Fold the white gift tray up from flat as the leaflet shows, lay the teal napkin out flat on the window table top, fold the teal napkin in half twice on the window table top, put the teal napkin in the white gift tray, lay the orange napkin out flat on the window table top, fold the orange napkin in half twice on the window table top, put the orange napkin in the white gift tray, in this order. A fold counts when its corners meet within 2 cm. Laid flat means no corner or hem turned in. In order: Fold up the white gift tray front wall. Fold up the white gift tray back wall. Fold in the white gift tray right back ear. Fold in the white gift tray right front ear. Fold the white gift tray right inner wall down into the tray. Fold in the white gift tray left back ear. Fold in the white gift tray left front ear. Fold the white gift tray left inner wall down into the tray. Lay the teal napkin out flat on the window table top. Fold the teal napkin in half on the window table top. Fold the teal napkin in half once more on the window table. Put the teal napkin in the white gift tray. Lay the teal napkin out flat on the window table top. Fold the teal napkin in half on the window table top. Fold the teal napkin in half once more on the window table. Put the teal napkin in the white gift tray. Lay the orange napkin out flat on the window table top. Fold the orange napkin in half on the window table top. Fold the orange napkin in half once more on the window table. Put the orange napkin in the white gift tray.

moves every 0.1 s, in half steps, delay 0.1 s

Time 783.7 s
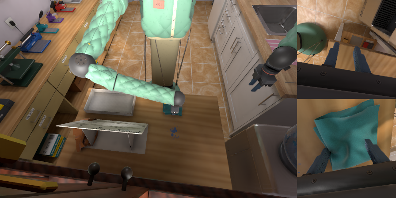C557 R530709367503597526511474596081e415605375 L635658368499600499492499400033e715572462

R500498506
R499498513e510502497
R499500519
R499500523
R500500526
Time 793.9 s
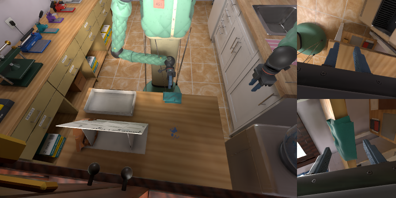C557 R529713414494529404501596529074e415702513 L635658368500600499492499400033e715574461

R495506481482502501500
R497502492489502500500
R498498499496500498505
hold
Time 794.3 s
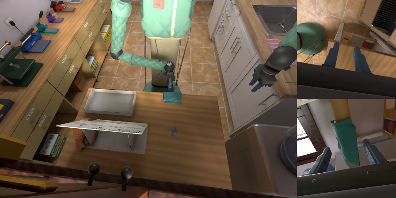C557 R528715409493514401500599514074e415702510 L635658368499600499492499400033e715574461

hold
R498498504500500500497
hold
R499498502
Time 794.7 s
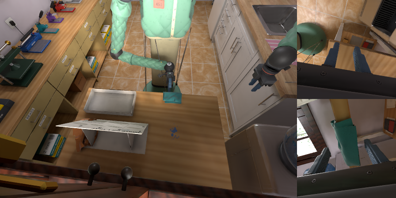C557 R528714409493514401500599514079e415702510 L635658368499600499492499400033e715574461

hold
hold
R496498494
R494498487
R495496481
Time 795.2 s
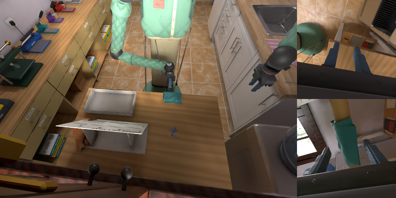C557 R528715409493514401500599514076e415702509 L635658368499600499492499400033e715574461

R494496478
R491496475
R491496475
R493496480e502500479
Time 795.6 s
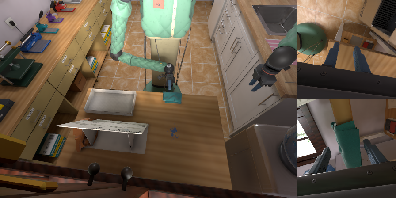C557 R526714404493514401500599514076e414702507 L635658368499600499492499400033e715574461

R494496489500500500503
R495492496
R497488501500500500495
R498486506
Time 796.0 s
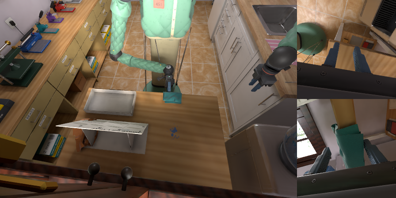C557 R525714400493514401500599514079e414702504 L635658368499600499492499400033e715573461

R499486508500500500495
R498486510
R500486511500500500495
R500490511
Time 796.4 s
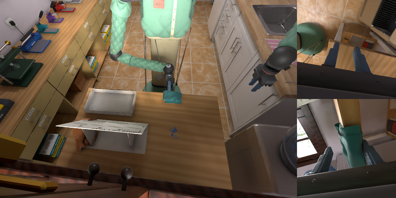C557 R525711401493515401500599515066e414702505 L635658368499600499492499400033e715573461

R499492508500500500495
R499492508
R499492508498500499496
R500492506
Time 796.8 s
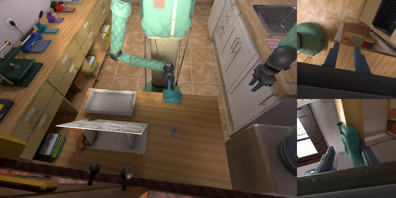C557 R525710403493515401500599515056e414702506 L635658368499600499492499400033e715573461

R500494504500500500495
R500494504
R498494506
R498494506
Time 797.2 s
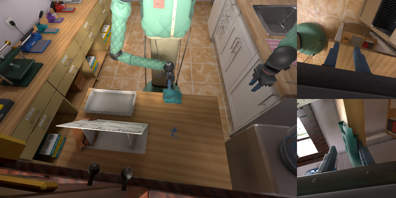C557 R526709404493515401500599515047e414702507 L635658368499600499492499400033e715573461

R498494504
hold
R499496502500500500503
hold
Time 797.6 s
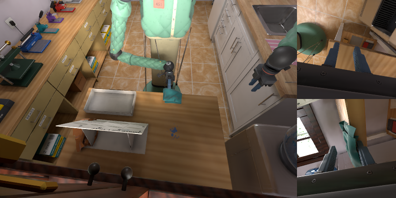C557 R526708404493515401500599515047e414701507 L635658368499600499492499400033e715573461

R499498502
R499498502498500499495
hold
hold
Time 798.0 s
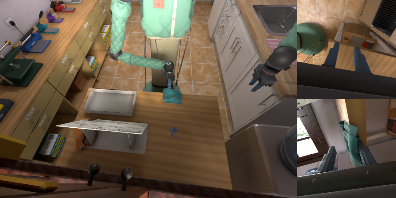C557 R526708404493514401500599514047e414702507 L635658368499600499492499400033e715573461

hold
hold
R497500501500500500491
R497504501500500500482
R499506502
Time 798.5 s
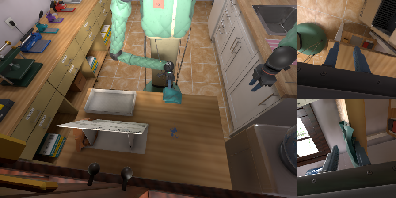C557 R526708404493514401500599514028e414702507 L635658368499600499492499400033e715573461

R499506502500500500491
R499506502
R497506503500500500492e503502493
R497504503
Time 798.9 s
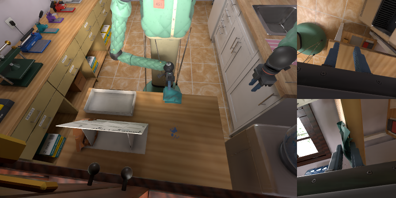C557 R526710404493514401500599514012e414702507 L635658368499600499492499400033e715573461

R497504501500500500494
R497504501500500500494
R497502501
hold
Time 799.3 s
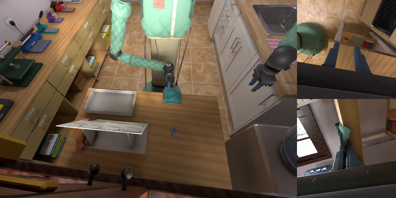C557 R525711404493514401500599514005e413702507 L635658368499600499492499400033e715574461

hold
R499498502500500500490
hold
hold
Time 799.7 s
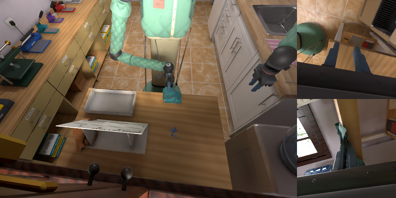C557 R526712404493514401500599515004e413702507 L635658368499600499492499400033e715573461

R497492501503500499500
R498486499507500499500
R499480497512500498500
R499478497513502499500
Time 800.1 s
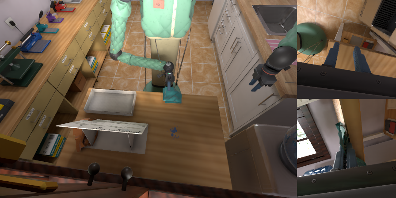C557 R525710404493518402500598518004e413702507 L635658368499600499492499400033e715573461

R500474496515502500500
R500474496515500500500
R499480497512500498500
R498486499507500499500
